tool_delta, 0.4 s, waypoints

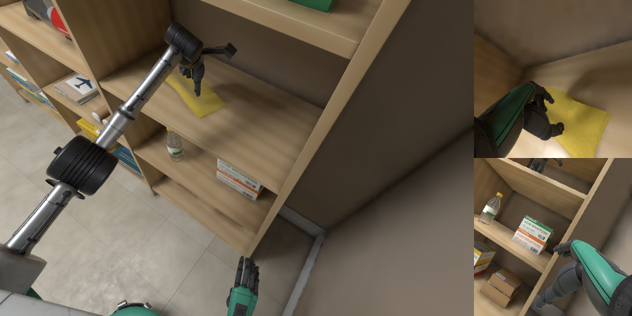R 70 809 99, 8 69 72, 25 -71 66, 96, tips 15 -12 123, 21 106 124, 4 106 125, -13 107 122, -28 104 102. L -84 463 589, 0 100 0, 6 0 -100, 29, tips 15 -16 124, 15 -78 125, 6 -43 74, -10 -40 66, -21 -39 59. Camera 1385, 7 82 57, 100 -8 0

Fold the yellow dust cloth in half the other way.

R500500500t500500500i500500500m500500500r500500500l500500500 L498499522500500500500t500500500i500499500m500500500r500500499l500500500
